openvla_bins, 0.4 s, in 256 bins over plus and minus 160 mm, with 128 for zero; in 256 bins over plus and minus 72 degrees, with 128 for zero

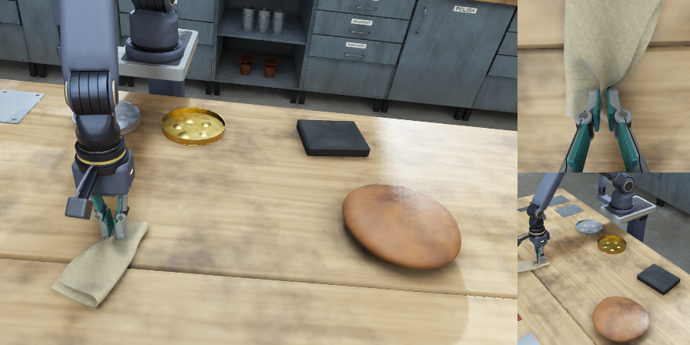R -224 85 659, -8 80 59, -100 -7 -5, 8. Camera 499, 11 -80 -59

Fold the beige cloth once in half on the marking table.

129 126 125 128 128 127 13
